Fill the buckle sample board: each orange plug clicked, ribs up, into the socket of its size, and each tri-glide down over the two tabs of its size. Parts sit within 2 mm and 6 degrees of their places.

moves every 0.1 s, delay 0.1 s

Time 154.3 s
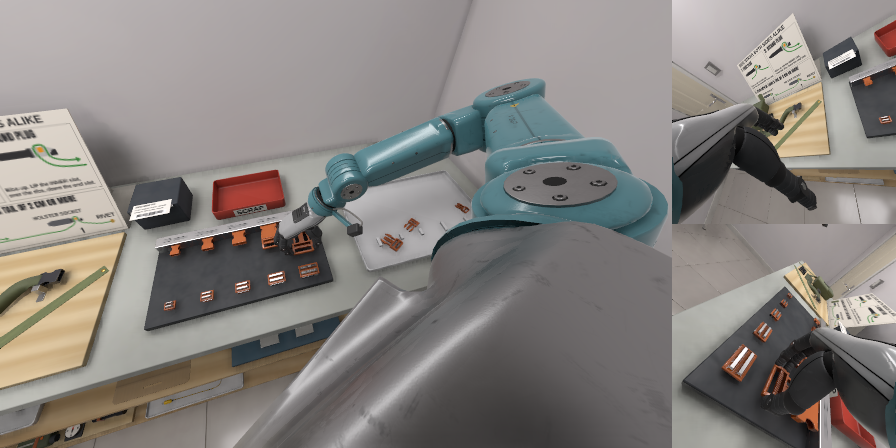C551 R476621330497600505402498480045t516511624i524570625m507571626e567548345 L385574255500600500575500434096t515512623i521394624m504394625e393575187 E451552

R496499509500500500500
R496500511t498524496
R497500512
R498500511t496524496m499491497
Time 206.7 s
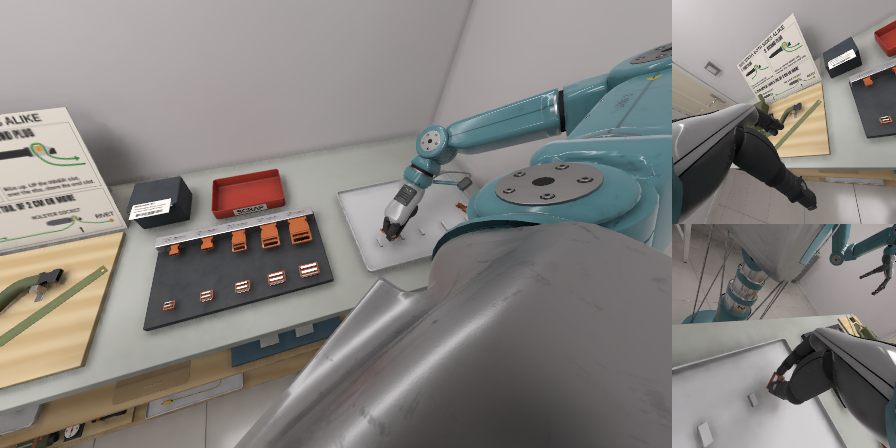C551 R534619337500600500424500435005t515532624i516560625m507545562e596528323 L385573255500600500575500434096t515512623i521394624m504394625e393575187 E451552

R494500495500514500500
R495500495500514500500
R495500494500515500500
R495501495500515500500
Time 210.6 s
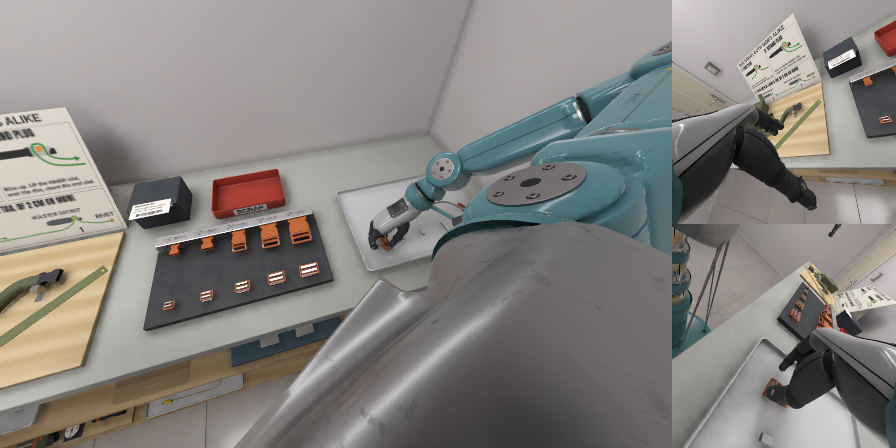C551 R528623333500600500402500480017t515525624i515569625m506544572e597524321 L385573255500600500575500434096t515512623i521394624m504394625e393575187 E451552

Rm500500502
hold
R502497501500498500500m500500502
R505491503500495500500
R506489504500494500500m500499501
hold
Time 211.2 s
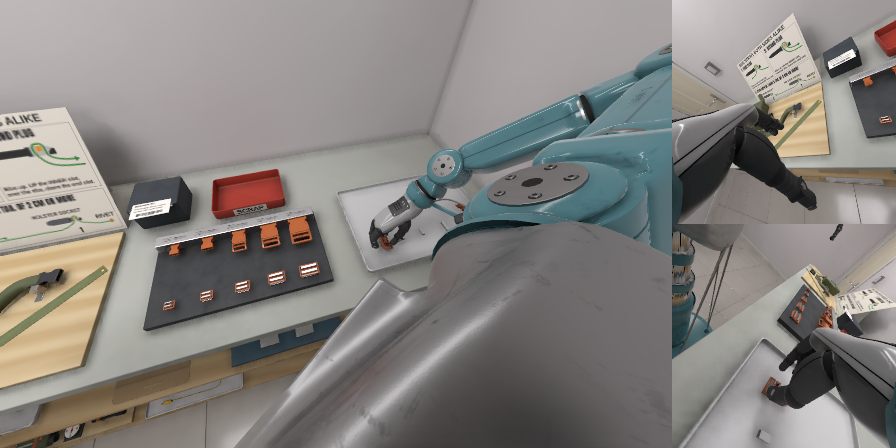C551 R529620333500600500403500475017t515525624i515569625m506544574e599523319 L385573255500600500575500434096t515512623i521394624m504394625e393575187 E451552

hold
hold
Rt500499501i500502501
R500500500t500491502i499511502
Rt500478502i499523502
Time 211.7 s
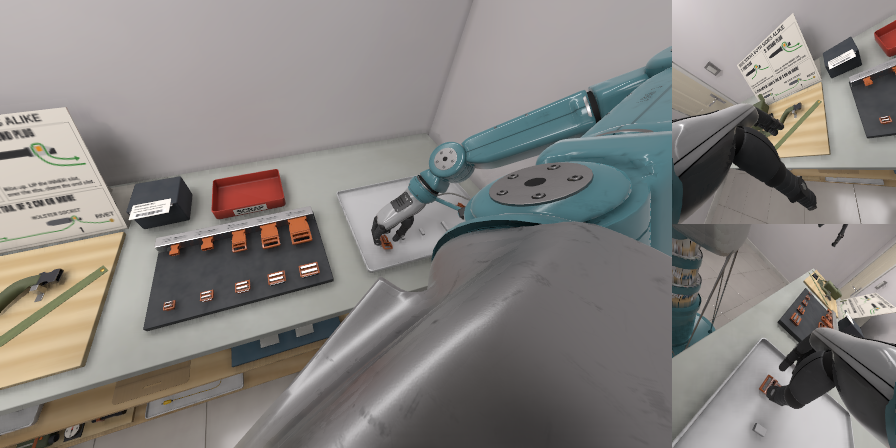C551 R530619334500600500404500474018t515524625i515570626m506543574e599523319 L385573255500600500575500434096t515512623i521394624m504394625e393575187 E451552

Rt500469499i500530499
Rt501472497i501525496
hold
hold
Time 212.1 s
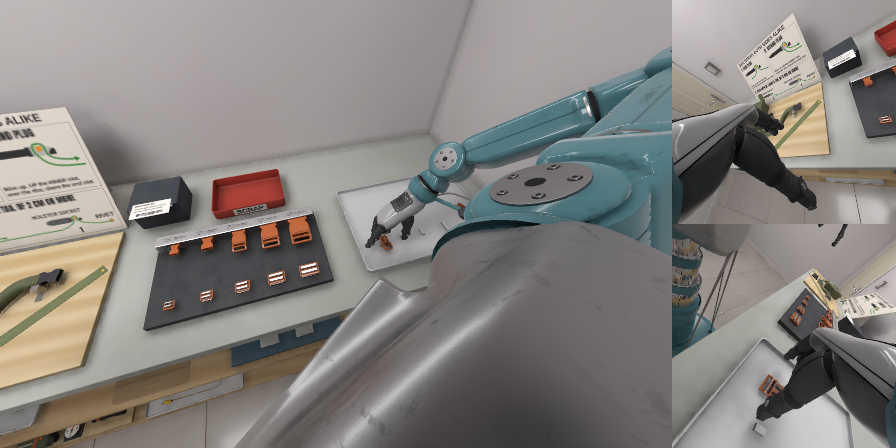C551 R530619334500600500404500474064t515493625i515600625m506543574e599523319 L385573255500600500575500434096t515512623i521394624m504394625e393575187 E451552

Rt500497499
hold
Rt500505501i500495500
Rt500511501i500489500
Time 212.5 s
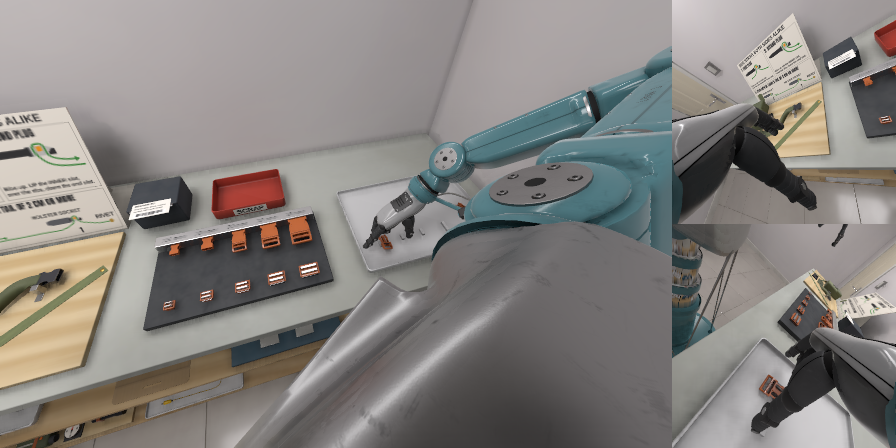C551 R529619334500600500404500474068t515489623i515600625m506543574e599523319 L385573255500600500575500434096t515512623i521394624m504394625e393575187 E451552

Rt500515501i500490500
Rt500513497
Rt500511491i500493490
Rt500513483i500489483
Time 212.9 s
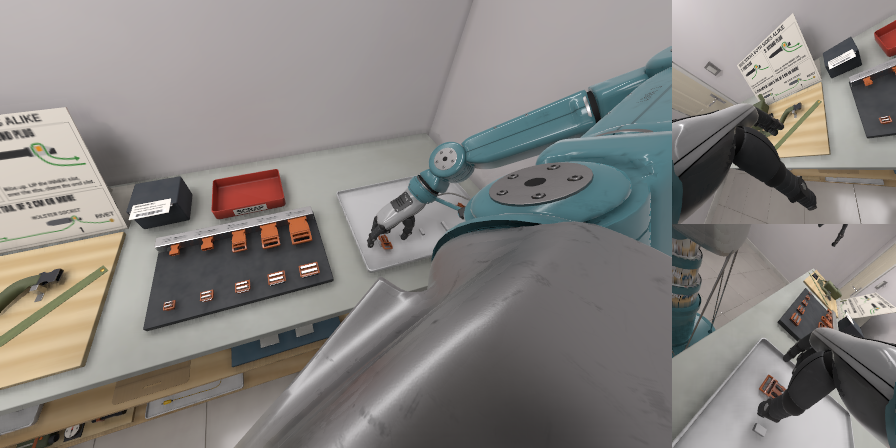C551 R529619334500600500404500474044t516507622i515588624m506543574e599523319 L385573255500600500575500434096t515512623i521394624m504394625e393575187 E451552

Ri500489483
Rt500510490i501491490
Rt499505498i500496500m500500499
Rt500500499i500500499m500500501
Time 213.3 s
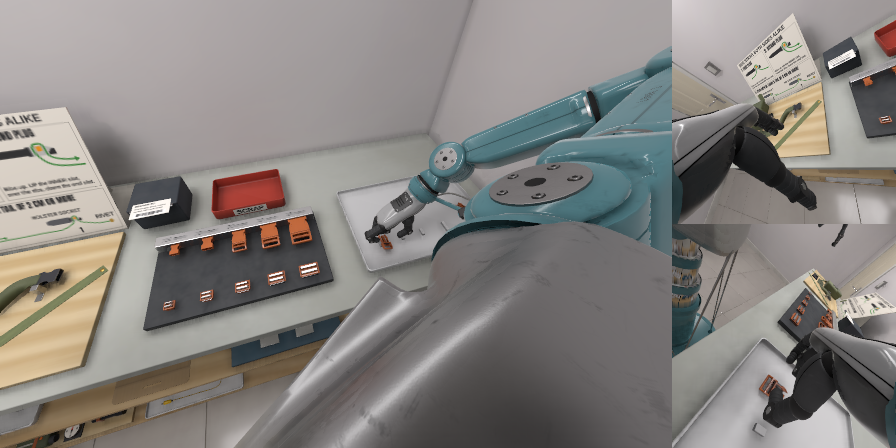C551 R529619334500600500404500474025t516519607i516575608m506543574e599523319 L385573255500600500575500434096t515512623i521394624m504394625e393575187 E451552

Rt500502499i500498499
Rt501508497i502490496m500500499
Rt500502499i500498500m500501500
R500501501t501503499i501497499m500500499
R500502501t500497501i499504501m500500501
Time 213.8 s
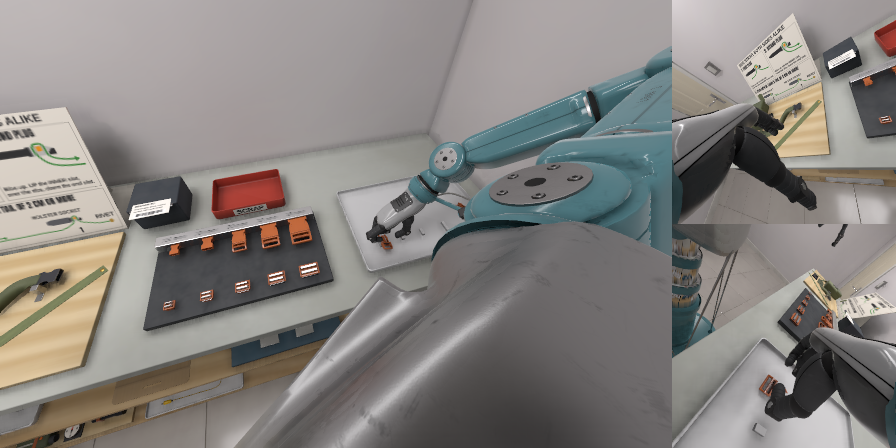C551 R530619334500600500404500474019t516523606i517570607m506544574e599524319 L385573255500600500575500434096t515512623i521394624m504394625e393575187 E451552

R501502500
R500502499
R500502500
R500503500
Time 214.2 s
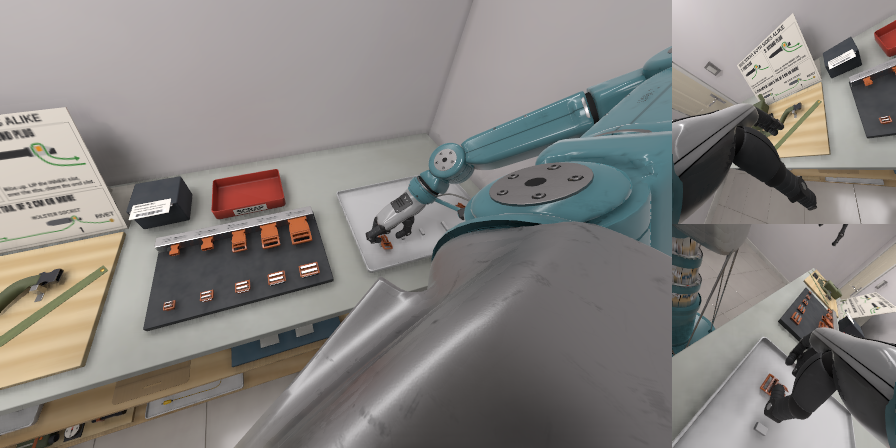C551 R530620334500600500404500474022t516521606i517573607m506543574e598524319 L385573255500600500575500434096t515512623i521394624m504394625e393575187 E451552

R500503500
R500504500
R501505501
R502506501
